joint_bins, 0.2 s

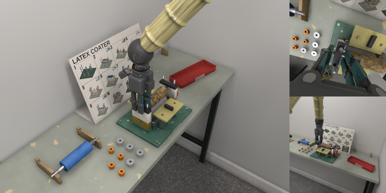R joints 144 14 4 107 -22 -39 28, 720 -291 140, 0 0 -100, -27 -96 0, 34. Torso joints 605. Base. Camera 432 397 792, 29 -72 -63, -93 -37 0

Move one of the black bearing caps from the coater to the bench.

128 128 128 128 128 128 128 0 128 128 128 128
